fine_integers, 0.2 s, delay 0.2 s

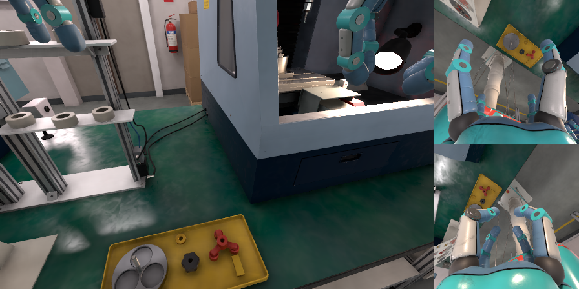R 313 -178 406, -1 1 -100, -100 4 1, 38, tips 0 -26 123, 26 0 123, 0 26 123, -26 0 123. L 351 154 430, -1 0 -100, 100 -6 -1, 126, tips 0 73 123, 73 0 123, 0 -73 123, -73 0 123. Base. Head -7 34. Camera 164 -12 442, 82 -10 -56, -13 -99 0
31272,-17775,40554,-21750,22665,156,3797,0,-2582,12333,2555,0,12332,0,2555,12332,-2555,0,12332,35112,15359,42975,-22818,-21505,41,12610,0,7273,12311,7280,0,12308,0,-7280,12308,-7279,0,12308,0,0,0,-1264,5952

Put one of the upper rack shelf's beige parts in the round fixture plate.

31273,-17730,40561,-21751,22669,156,3818,0,-2584,12331,2587,0,12342,0,2587,12342,-2587,0,12342,35115,15404,42967,-22818,-21510,45,12610,0,7274,12311,7281,0,12307,0,-7281,12307,-7281,0,12308,859,-284,537,-1264,5952
